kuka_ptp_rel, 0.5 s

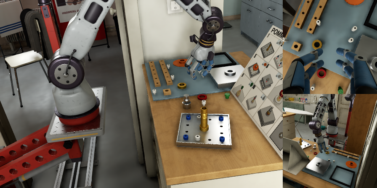R joints -4 32 105 23 53 -36, 788 113 79, -15 30 -94, 91 42 -1, 34, tips 18 -25 146, 18 25 146, -18 25 147, -18 -25 146. Torso joints 403. Base. Camera 519 -952 600, 2 87 -48, 99 -8 -11

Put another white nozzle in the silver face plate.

PTP_REL {A1 -11.22, A2 7.22, A3 -12.58, A4 -0.93, A5 4.05, A6 4.25}
GRIP(34.4)
